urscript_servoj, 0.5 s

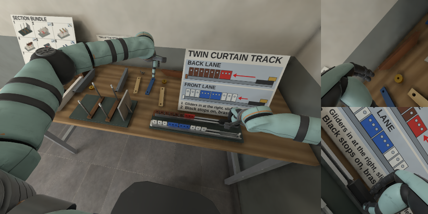R joints 67 67 -82 117 53 -74 101, 493 -232 42, 4 -10 -99, 100 4 3, 11, tips 13 27 105, 18 52 105, 4 51 105. L joints 88 45 -81 69 83 -66 72, 673 162 146, 0 0 -100, -100 0 0, 81, tips 13 11 103, 18 -89 104, 3 -89 106. Torso joints 269. Base. Head 12 46. Camera 123 15 550, 61 14 -78, 20 -98 -2
servoj([1.1743, 1.1737, -1.4367, 2.0415, 0.9166, -1.2955, 1.7650]) # right
rq_move(219) # right
set_thumb([0.013, 0.027, 0.105]) # right
set_index([0.018, 0.052, 0.105]) # right
set_middle([0.004, 0.051, 0.105]) # right
servoj([1.5409, 0.7791, -1.4128, 1.2100, 1.4524, -1.1456, 1.2485]) # left
rq_move(0) # left
set_thumb([0.013, 0.011, 0.103]) # left
set_index([0.018, -0.089, 0.104]) # left
set_middle([0.003, -0.089, 0.106]) # left
set_torso([0.269])
set_base([0.000, 0.000, 0.0000])
set_head([0.2011, 0.8005])

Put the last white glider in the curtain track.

servoj([1.1624, 1.1644, -1.4363, 2.0349, 0.8971, -1.2985, 1.7801]) # right
rq_move(255) # right
set_thumb([0.015, 0.038, 0.101]) # right
set_index([0.018, 0.046, 0.104]) # right
set_middle([0.004, 0.046, 0.103]) # right
servoj([1.5408, 0.7778, -1.4127, 1.2074, 1.4530, -1.1451, 1.2468]) # left
set_thumb([0.013, 0.010, 0.104]) # left
set_index([0.018, -0.090, 0.104]) # left
set_base([0.000, 0.000, -0.0002])
set_head([0.2039, 0.7993])
